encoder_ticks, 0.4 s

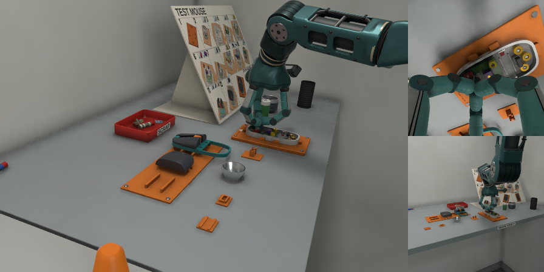R joints 59 10 84 -28 -65 -133, 254 -375 31, 1 0 -100, 17 98 0, 2, tips 0 -11 136, 6 3 134, -9 5 137. Torso joints 814. Base. Camera 633 317 307, -31 -87 -38, -95 30 8
2716,2161,3005,1733,1314,533,2,0,-11,136,6,3,134,-9,5,137,814,0,0,2048

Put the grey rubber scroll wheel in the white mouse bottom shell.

2716,2161,3004,1732,1315,534,12,0,-17,136,12,7,135,-15,9,137,813,0,0,2048
